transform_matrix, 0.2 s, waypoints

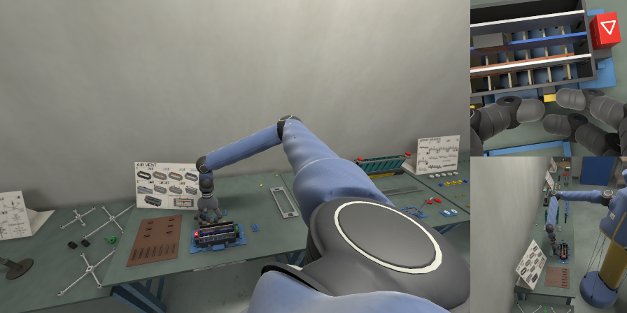R 593 -272 43, -22 19 -96, 68 74 -1, 4, tips 0 -16 158, 15 17 160, -15 5 157. Base. Camera 124 -65 877, 61 -52 -60, -65 -76 0
matrix: -0.702 0.677 -0.222 0.593 0.649 0.736 0.193 -0.272 0.294 -0.009 -0.956 0.043; gripper: 0.004; thumb: 0.000 -0.016 0.158; index: 0.015 0.017 0.160; middle: -0.015 0.005 0.157
base: 0.000 0.000 0.000

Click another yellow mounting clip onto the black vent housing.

matrix: -0.722 0.651 -0.235 0.594 0.626 0.759 0.179 -0.290 0.295 -0.017 -0.955 0.062; gripper: 0.013; thumb: 0.000 -0.020 0.158; index: 0.015 0.021 0.160; middle: -0.015 0.014 0.158
